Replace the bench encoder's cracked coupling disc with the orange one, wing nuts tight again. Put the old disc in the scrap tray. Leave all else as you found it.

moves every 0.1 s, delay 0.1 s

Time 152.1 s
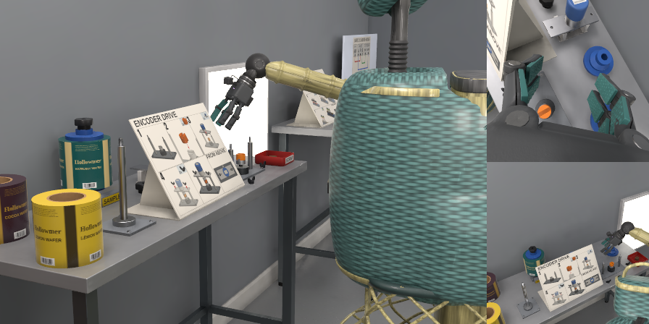C512 R474580808449580468449501586080e617563820

R453505506496474506500
R457510494496484506500
R460513481495494507500
R466517469494505508500
R470520460493513508500
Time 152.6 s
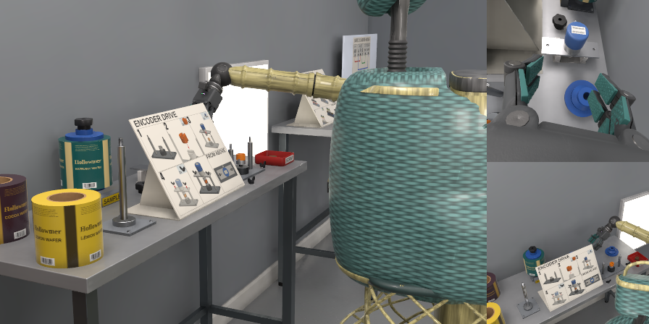C512 R449587804452569445425501566080e595555821

R475520459494516508500
R478517462494516508500
R483514470495512506500
R489511479497509505500
R495506489
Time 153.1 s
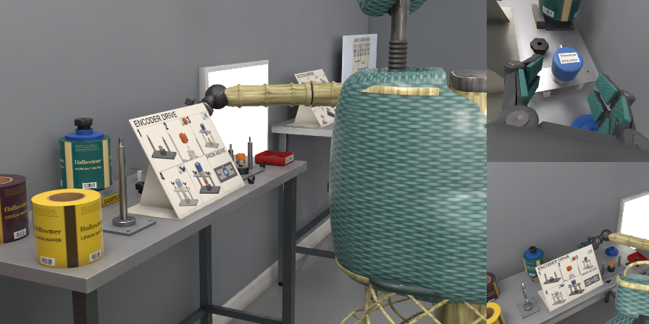C512 R438595787435558452441501581080e596558821

R501502497499502502500
hold
hold
R500500499
hold
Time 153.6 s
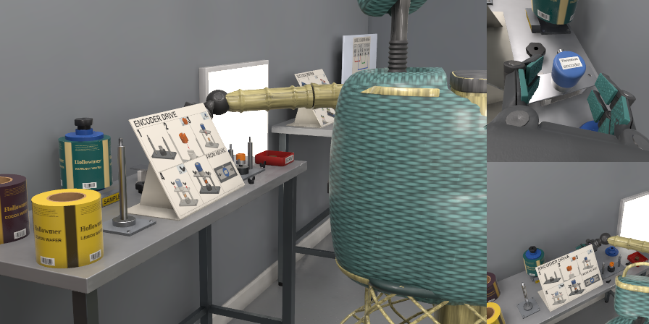C512 R437597786431556453444500583080e597558821

R499498495
R499498495
R499499496
hold
hold
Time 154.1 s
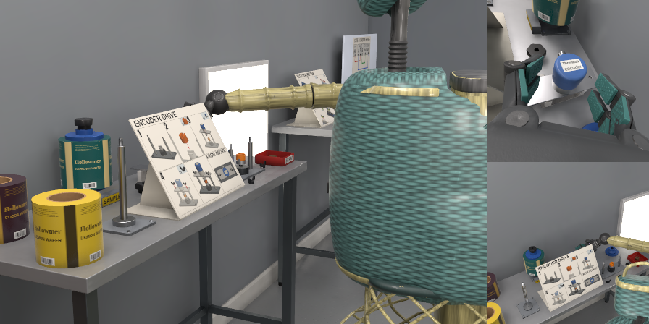C512 R437596784432556454444500583080e596558821

hold
R497503499
R493505495
R488509491
R486512489
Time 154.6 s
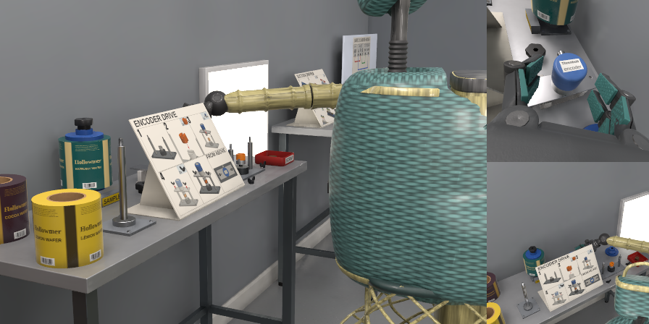C512 R434599783432556453444500583080e593558821

R484513489
R485512490e483501499
R488510493e486502499
R492507495500501500500e492503500
R496502497e496501500
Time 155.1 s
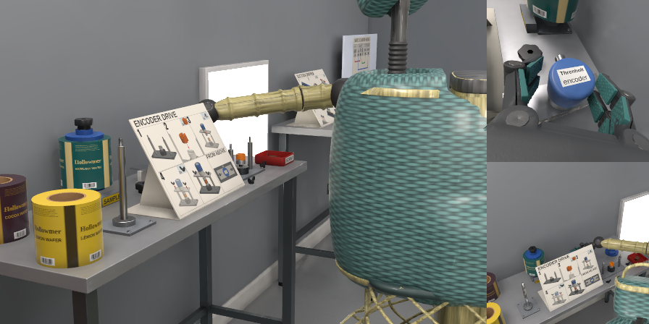C512 R427605779431556454444500583080e585558821

hold
hold
R500499499500500500460
R500499499500500500460
R500499499500500500460
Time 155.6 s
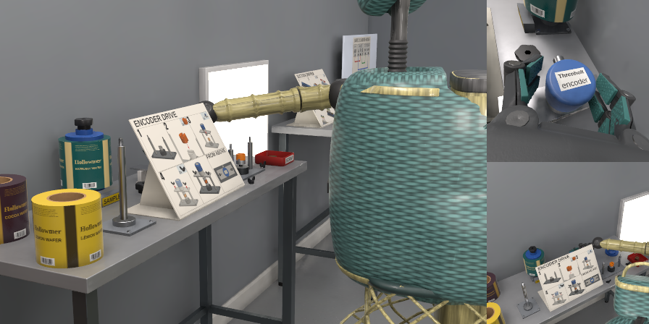C512 R427605779431556454444500583071e585558821

R500499499500500500460
R500500499500500500490
R500500499500500500490
R500500499500500500490
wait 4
R500496499
R500492499
R500484500
R501478501
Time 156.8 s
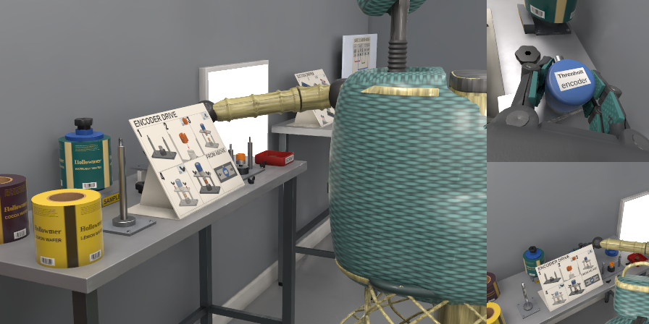C512 R427604779432556454444501583056e585558821

R502473506501503500500
R503472514500507500500
R505473524500512499500
R508477533501516499500
R509479540501519499500
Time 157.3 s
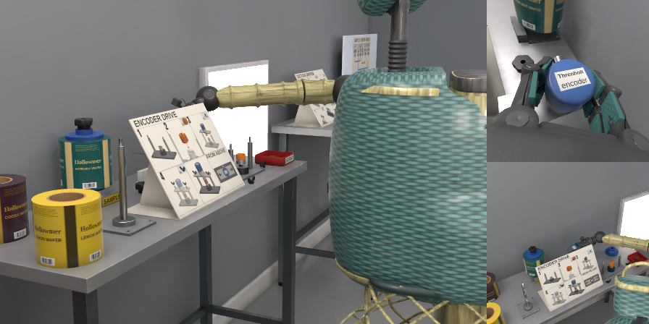C512 R429590789425557466459500591056e592554821

R510481545500521499500
R513483544500523499500
R517484539500523499500
R524485529501523499500
R532488519501524499500
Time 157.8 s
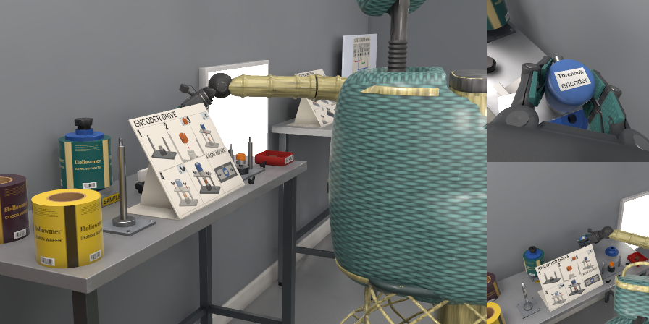C512 R435582811419559496495501600056e603555821

R541490508500525500500
R547491500500525501500
R550492496501525501500
R551493495501525500500
R551493495500525500500
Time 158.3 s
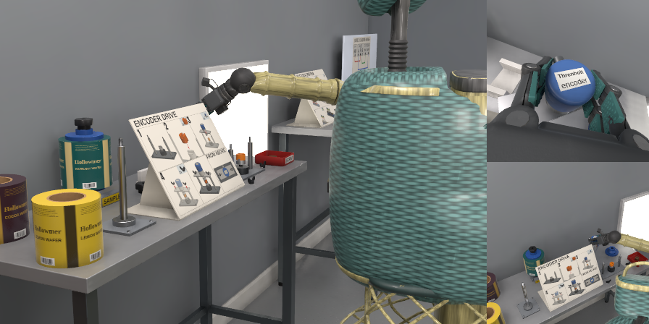C512 R459577815425557533541500591056e619564820

R551494494500525500500
R550495492500524499500
R548497490501522499500
R542502488501518499500
R534507487500513499500
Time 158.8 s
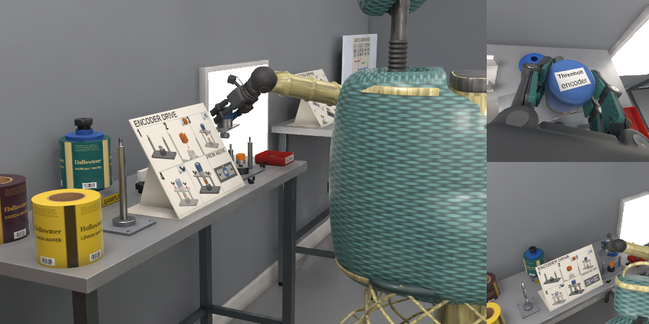C512 R486575812445556562575500566056e627570818

R524512489500509499500
R514514491500505500500
R506513493
R502509496
R501504498500500499500
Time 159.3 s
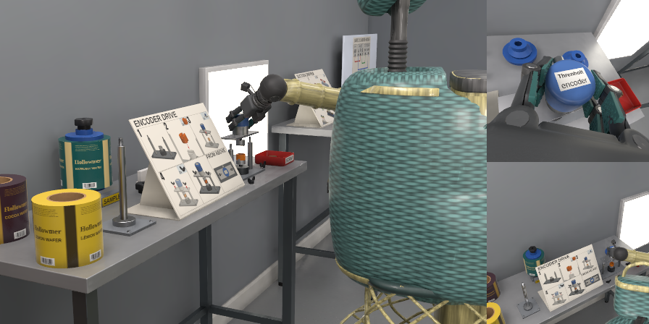C512 R495581808452556568582500557056e630573818

hold
R500499499
hold
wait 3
R501499500
R501499501
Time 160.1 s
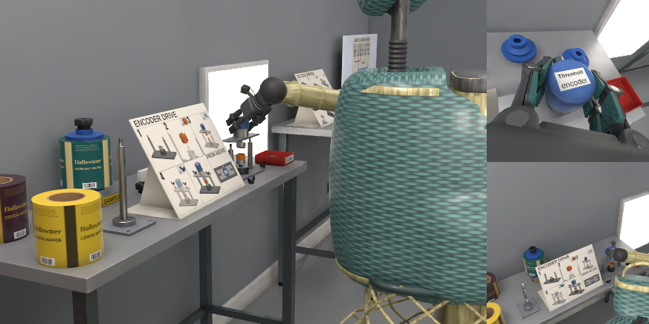C512 R495582808453557568582500557056e630573818

hold
R500498499
hold
hold
R500499498501500500500
R500501498
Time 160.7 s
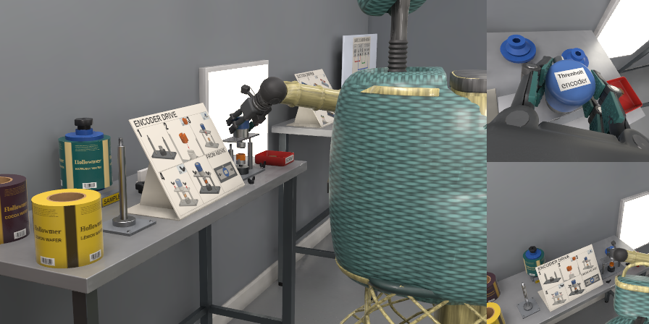C512 R495582808453556568582500557056e630573818

R500502498
R500504498501500501500
R500506498
R500508498e502496500
R500508499e501496499
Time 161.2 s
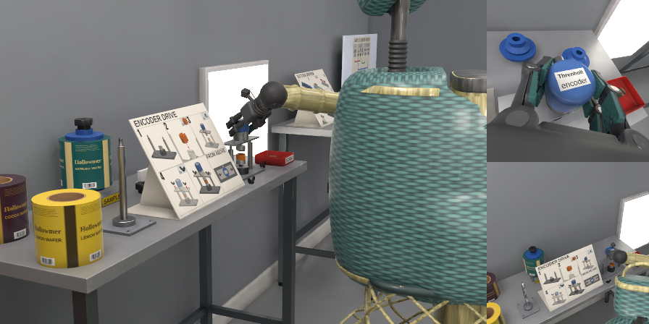C512 R495586808452555569582500557056e631573817

R501508499e502499499
R501504499e501501499
R500503498e498501499
hold
R500500499
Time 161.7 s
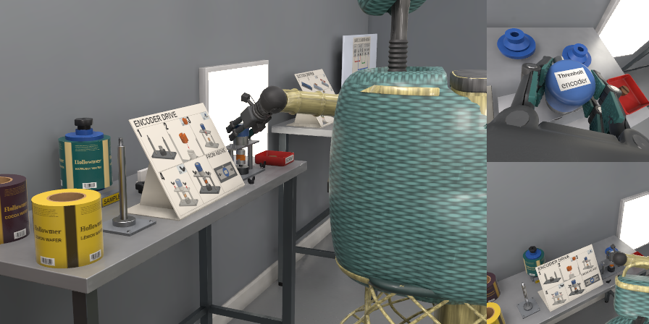C512 R495589808452555569582500557056e631573817

hold
hold
R500500500500500499524
hold
hold
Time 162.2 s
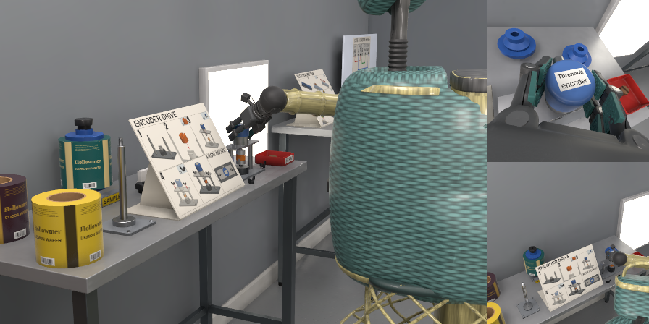C512 R495589808453555569582499557081e632573817

R500500499
hold
hold
R503495494
R507491488
R512486481500499498500
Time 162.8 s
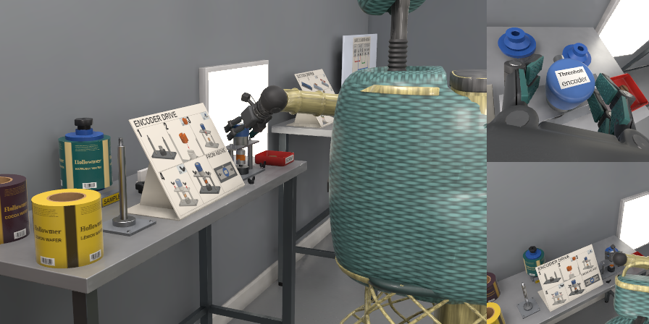C512 R498587805453556568582499557080e632573817

R516483477501497495500
R519484473502492488500
R521488471503487480460
R522493471504479472500
R521498472504472465500
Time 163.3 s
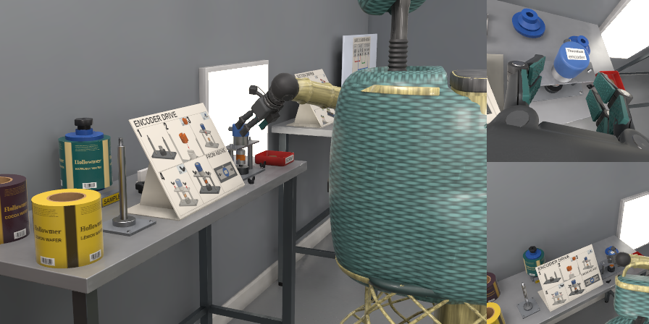C512 R508580792456565562564475572055e632573817

R517505476502468463500
R510513479499465463500
R501523483496463465500
R495530487493461468500
R491534490490459471500
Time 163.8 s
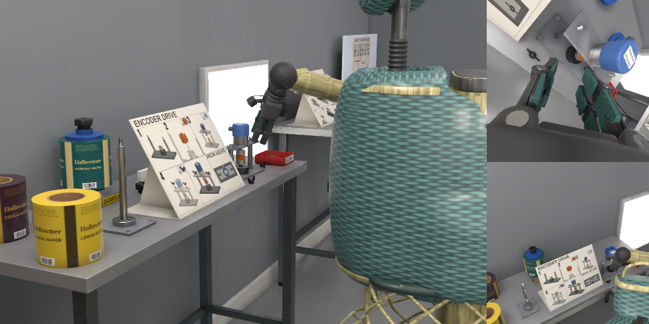C512 R512590782474589537482458589040e628569818

R489535492487459474500
R488533492486461478500
R489530493486464483500
R492523494488471489500
R495516496491480493500
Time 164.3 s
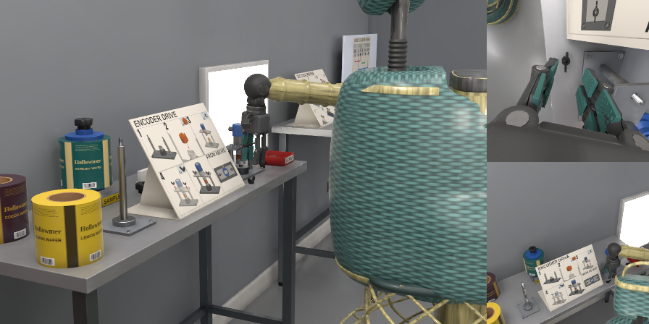C512 R506607778497600504419495558040e619564820

R498508498496490497500
hold
hold
R500499499500500500500
R500500499500500500484
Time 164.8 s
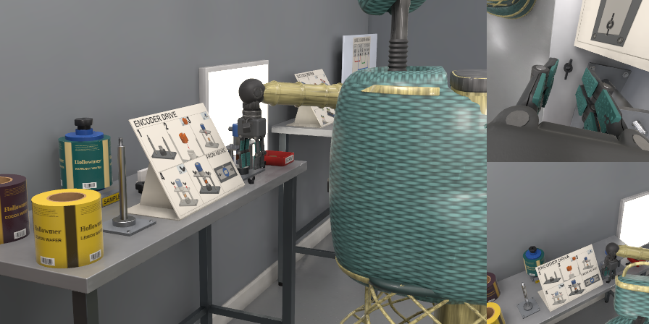C512 R506609777500600500414500551040e618563820

R500503499
R500507499
R500511499
R500514499
R500515500
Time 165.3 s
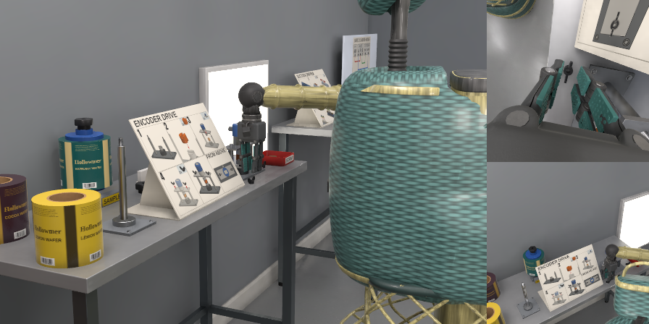C512 R506615777500600500414500551024e618564820

R500514500
R500512499
R500508499
R500504499
hold
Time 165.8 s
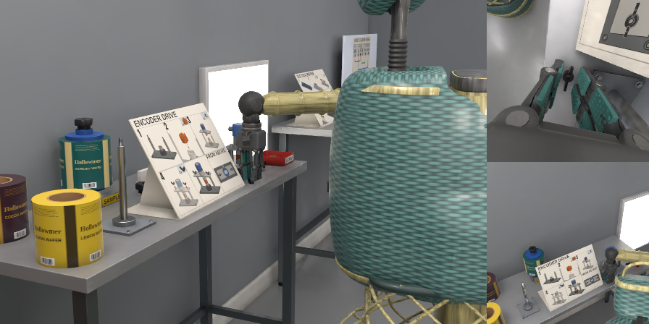C512 R506620777500600500414500551024e618565820

R500499499
hold
R500499499500500500476
hold
hold
hold
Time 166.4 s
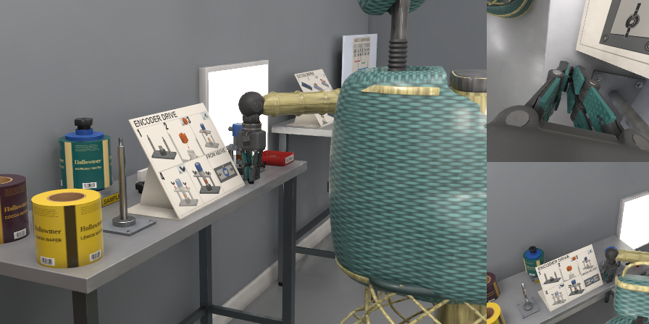C512 R506619777500600500414500551003e618565820

hold
hold
R500494500500499500500
R500486500500498500500
R498475501500495500500
R496465502500491500500
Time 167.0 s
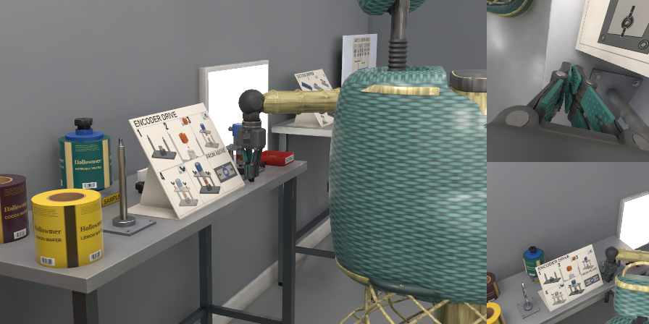C512 R506615777500600500413500549003e618564820

R494455503500486500500
R492448504500481500500
R490447506500478500500
R486452509501477499500e481484502
R480465514501476500500
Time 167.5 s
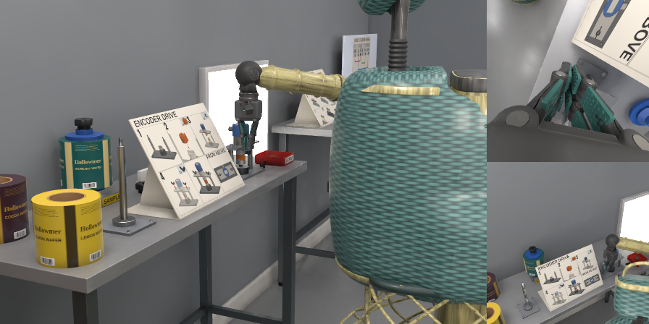C512 R502590780499600500402499518003e611557821

R475481518500476500500
R475495518500480500500
R479506516501485500500
R486510510501491501500
R493509505501496501500
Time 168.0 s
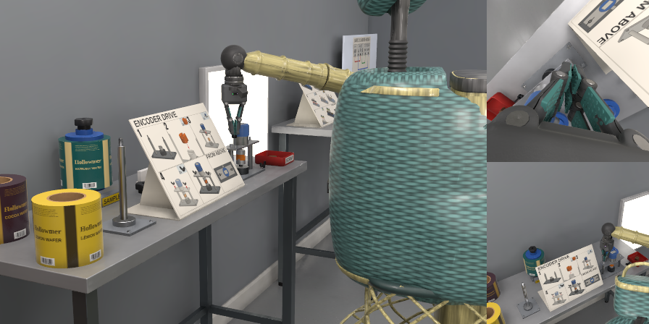C512 R489585789500600499402500481003e603552821

R498505501
hold
R500500499
hold
hold
R500501499
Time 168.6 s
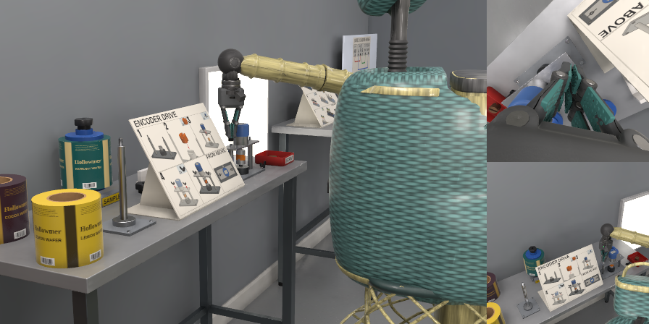C512 R489586790500600500402500480003e603552821

R500503499
R500506499
R500507499
R500505499
R500503499
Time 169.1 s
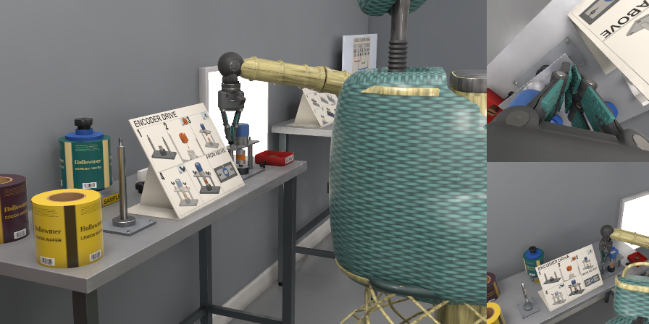C512 R489589790500600500402500480003e603552821

hold
hold
hold
R500502499
R500504499500503500500
R500503500500520500500
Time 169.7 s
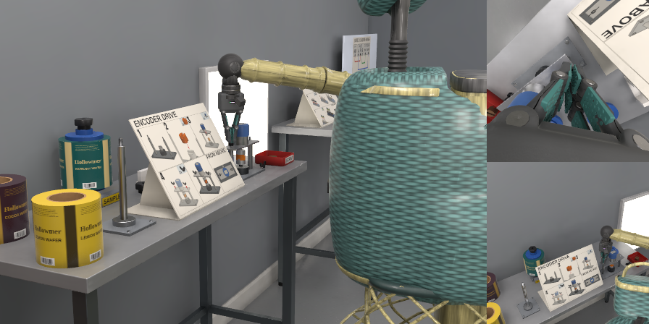C512 R489591790500600500402500482003e603553821

R500500499500539499500
R500500499500549499500
R500500499499550500500
R501500499499550500500
R501500499499550500500
